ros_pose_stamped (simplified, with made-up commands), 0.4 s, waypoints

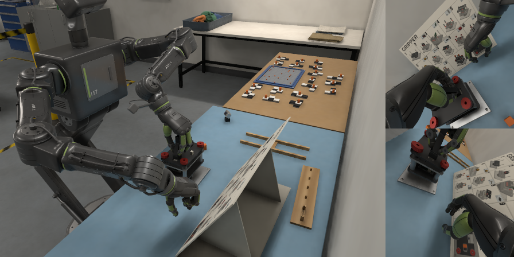R 592 -236 59, 0 0 -100, 31 95 0, 30, tips 15 25 124, 24 69 125, 7 69 125, -10 40 66, -21 39 60. L 496 -93 145, 3 0 -100, -100 2 -3, 9, tips 15 -31 124, 23 -56 125, 5 -55 124, -10 -43 56, -22 -42 51. Base. Camera 930 -748 673, -43 75 -50, 87 49 -2
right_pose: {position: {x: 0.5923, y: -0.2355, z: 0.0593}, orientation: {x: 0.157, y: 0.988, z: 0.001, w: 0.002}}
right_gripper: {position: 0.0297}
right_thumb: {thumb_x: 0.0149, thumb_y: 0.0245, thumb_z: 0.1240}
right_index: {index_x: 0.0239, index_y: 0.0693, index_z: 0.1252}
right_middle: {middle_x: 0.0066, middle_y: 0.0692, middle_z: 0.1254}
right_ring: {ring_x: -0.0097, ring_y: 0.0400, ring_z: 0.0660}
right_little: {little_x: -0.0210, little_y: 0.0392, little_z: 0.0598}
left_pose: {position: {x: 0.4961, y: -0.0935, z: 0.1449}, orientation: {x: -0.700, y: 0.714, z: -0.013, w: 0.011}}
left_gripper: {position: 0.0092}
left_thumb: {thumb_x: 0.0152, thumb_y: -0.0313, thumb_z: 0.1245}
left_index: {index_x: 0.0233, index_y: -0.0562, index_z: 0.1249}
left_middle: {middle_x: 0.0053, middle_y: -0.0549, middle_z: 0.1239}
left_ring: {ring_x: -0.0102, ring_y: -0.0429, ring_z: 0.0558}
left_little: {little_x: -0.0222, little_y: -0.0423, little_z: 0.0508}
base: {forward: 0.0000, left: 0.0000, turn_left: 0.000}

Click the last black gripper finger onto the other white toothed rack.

right_pose: {position: {x: 0.5933, y: -0.2359, z: 0.0584}, orientation: {x: 0.157, y: 0.988, z: 0.001, w: 0.002}}
right_gripper: {position: 0.0300}
right_thumb: {thumb_x: 0.0150, thumb_y: 0.0244, thumb_z: 0.1240}
right_index: {index_x: 0.0239, index_y: 0.0694, index_z: 0.1252}
right_middle: {middle_x: 0.0058, middle_y: 0.0697, middle_z: 0.1247}
right_ring: {ring_x: -0.0097, ring_y: 0.0397, ring_z: 0.0659}
right_little: {little_x: -0.0208, little_y: 0.0392, little_z: 0.0600}
left_pose: {position: {x: 0.4951, y: -0.0939, z: 0.1345}, orientation: {x: -0.700, y: 0.714, z: -0.007, w: 0.008}}
left_gripper: {position: 0.0000}
left_thumb: {thumb_x: 0.0155, thumb_y: -0.0455, thumb_z: 0.1205}
left_index: {index_x: 0.0225, index_y: -0.0514, index_z: 0.1232}
left_middle: {middle_x: 0.0053, middle_y: -0.0489, middle_z: 0.1229}
left_ring: {ring_x: -0.0104, ring_y: -0.0432, ring_z: 0.0558}
left_little: {little_x: -0.0216, little_y: -0.0419, little_z: 0.0511}
